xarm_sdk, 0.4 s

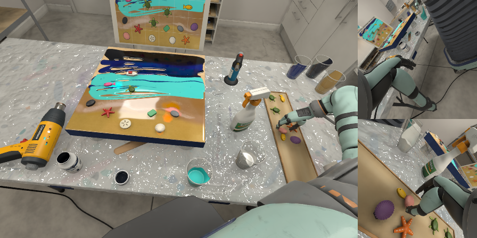R 253 -596 34, 0 0 -100, 50 86 0, 25, tips 12 13 105, 12 66 105, 5 36 62. L 270 517 101, -7 -3 -100, -41 91 0, 81, tips 13 16 100, 18 -95 101, 3 -95 102. Base. Head -25 50. Camera 117 -32 610, 49 -27 -83, -42 -91 5
right.set_servo_cartesian([253.5, -595.8, 34.3, -179.9, -0.1, 149.8])
right.set_gripper_position(264)
right.move_thumb(12.3, 13.4, 104.8)
right.move_index(12.5, 65.6, 105.2)
right.move_middle(4.9, 36.4, 62.2)
left.set_servo_cartesian([270.2, 517.3, 101.1, 180.0, -4.3, -155.8])
left.set_gripper_position(850)
left.move_thumb(13.1, 16.2, 100.1)
left.move_index(17.7, -95.1, 101.0)
left.move_middle(3.4, -95.1, 102.5)
base.move(0.0, 0.0, 0.0)
head.move(-24.9, 50.1)

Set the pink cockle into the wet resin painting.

right.set_servo_cartesian([253.6, -598.0, 26.4, -180.4, -0.3, 149.0])
right.set_gripper_position(260)
right.move_thumb(12.2, 13.7, 104.8)
right.move_index(12.4, 65.2, 105.1)
right.move_middle(4.9, 36.4, 62.3)
left.set_servo_cartesian([270.1, 517.4, 101.1, 180.0, -4.3, -155.8])
left.move_thumb(12.8, 16.7, 99.8)
left.move_index(18.1, -95.0, 101.4)
base.move(0.0, 0.1, 0.0)
head.move(-24.8, 50.0)
